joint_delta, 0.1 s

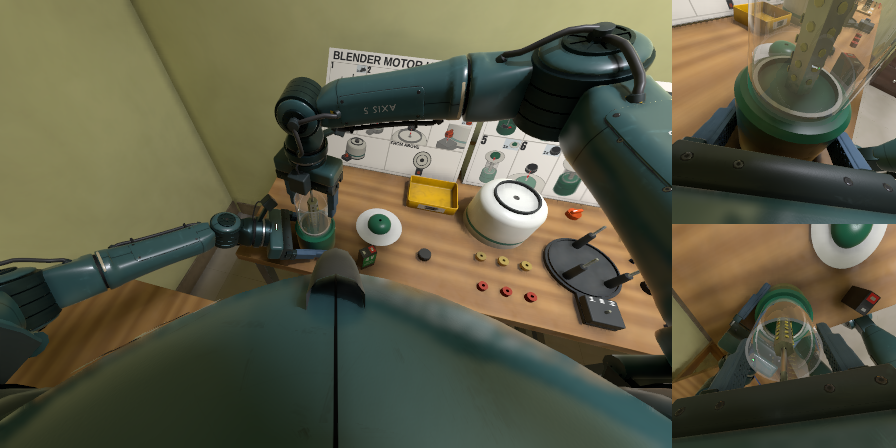R joints 93 5 -104 85 -86 77 -77, 436 47 147, 0 0 -100, -41 -91 0, 75. L joints 38 43 -74 88 135 -29 85, 436 43 24, 17 -91 -38, -98 -18 0, 90. Torso joints 415. Base. Head 0 55. Camera 101 0 552, 57 0 -82, 0 -100 0

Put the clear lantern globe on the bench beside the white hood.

R502499501500502502500496 L500500500500500500500490
